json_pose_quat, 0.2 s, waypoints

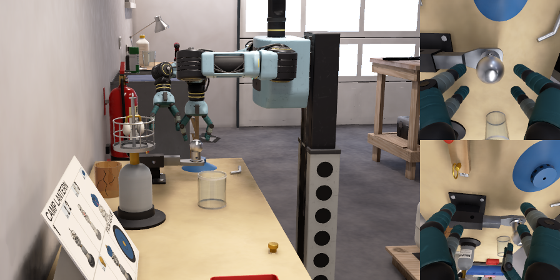R 446 -211 174, -5 39 -92, -99 -17 -2, 90, tips 19 -56 134, 19 51 135, -19 51 135, -19 -51 135. L 329 -67 164, 1 -1 -100, -100 -5 -1, 63, tips 19 40 131, 19 -40 131, -19 -40 131, -19 40 131. Base. Camera 369 1998 614, -4 -97 -22, -100 4 0
{"right": {"position": [0.446, -0.211, 0.174], "rotation": [0.135, -0.750, 0.631, 0.146], "gripper": 0.090, "thumb": [0.019, -0.056, 0.134], "index": [0.019, 0.051, 0.135], "middle": [-0.019, 0.051, 0.135], "ring": [-0.019, -0.051, 0.135]}, "left": {"position": [0.329, -0.067, 0.164], "rotation": [0.002, -0.725, 0.688, -0.007], "gripper": 0.063, "thumb": [0.019, 0.040, 0.131], "index": [0.019, -0.040, 0.131], "middle": [-0.019, -0.040, 0.131], "ring": [-0.019, 0.040, 0.131]}, "base": [0.000, 0.000, 0.000]}

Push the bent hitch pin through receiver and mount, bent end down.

{"right": {"position": [0.429, -0.209, 0.172], "rotation": [0.115, -0.801, 0.572, 0.137], "gripper": 0.093, "thumb": [0.019, -0.060, 0.131], "index": [0.019, 0.059, 0.131], "middle": [-0.019, 0.059, 0.131], "ring": [-0.019, -0.059, 0.131]}, "left": {"position": [0.329, -0.053, 0.179], "rotation": [0.012, -0.688, 0.725, 0.006], "middle": [-0.019, -0.041, 0.131], "ring": [-0.019, 0.041, 0.131]}}
